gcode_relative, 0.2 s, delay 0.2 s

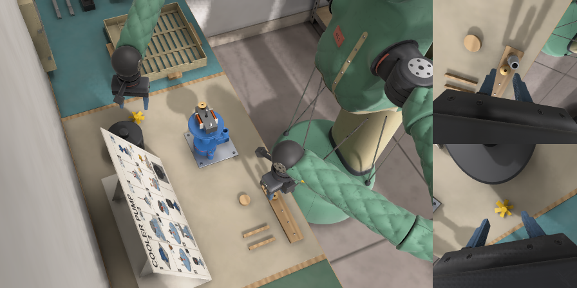R 871 -55 75, 0 0 -100, 92 -38 0, 68. L 550 373 52, 0 0 -100, -98 -21 0, 37. Base. Camera 987 878 1306, -22 -49 -85, -94 34 5

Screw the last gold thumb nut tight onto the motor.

T2 G91 G1 X-0.3 Y0.2 Z-7.8
